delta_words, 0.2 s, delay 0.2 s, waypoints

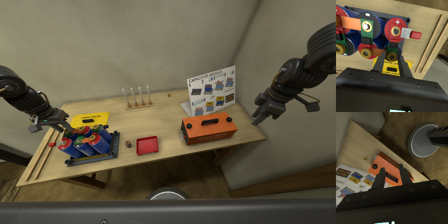R 366 375 282, 0 100 0, -48 0 -88, 37. L -514 485 297, 0 100 -1, -99 0 -11, 35. Base. Camera 674, 0 76 65, 100 0 0

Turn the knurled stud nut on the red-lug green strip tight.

R right 0 tipaway 0 L down 1 ccw 53 tipleft 1 B500500499
